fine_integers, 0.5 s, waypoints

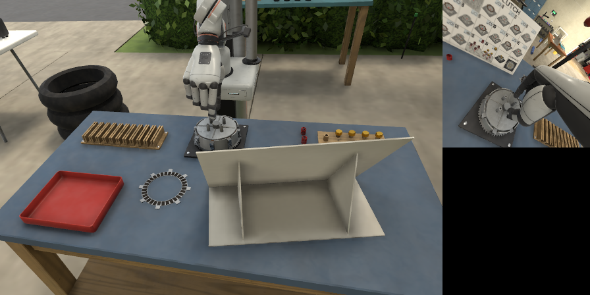R 528 107 130, 0 0 -100, 100 0 0, 18, tips 21 39 177, 21 95 178, 9 61 105, -14 57 94, -30 56 84. Base. Camera 1304 316 636, -75 -19 -64, -19 98 -7
52764,10736,12986,-22218,-22172,48,1782,2126,3897,17656,2137,9474,17825,903,6144,10464,-1379,5716,9357,-3012,5586,8423,0,0,0

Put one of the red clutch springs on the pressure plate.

52745,10733,12917,-22199,-22164,92,7908,2122,-11,17881,2943,13644,17959,605,9426,16415,-1382,5718,9376,-2993,5613,8385,-4,3,1
